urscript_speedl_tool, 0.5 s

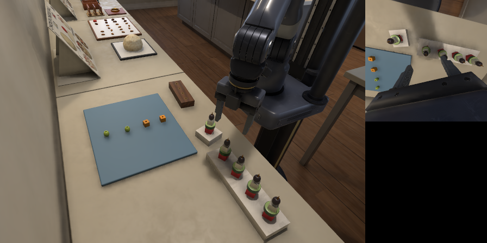R 156 410 464, 0 100 0, 81 0 -59, 75. Base. Camera 590, 3 66 75, 100 -5 0

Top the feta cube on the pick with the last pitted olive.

speedl(in_tool([0.001, 0.001, -0.013, 0.00, 0.00, 0.00]), a=5)
rq_move(82)
set_base([0.000, 0.000, 0.000])
